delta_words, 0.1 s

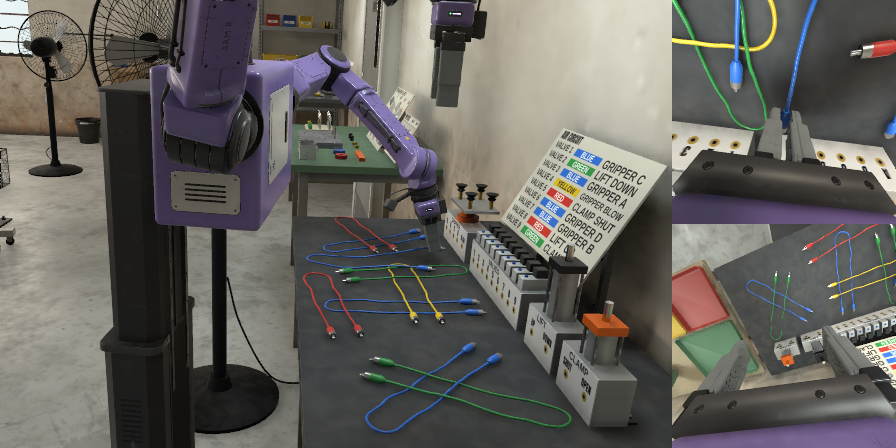R 158 82 906, 0 100 0, 8 0 100, 94. L 265 496 1451, 28 96 1, -4 0 100, 12. Base. Camera 541, 2 30 95, 100 -5 0

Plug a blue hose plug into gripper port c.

R right 0 L right 14 up 4 away 26 ccw 2 close 12 B500500500
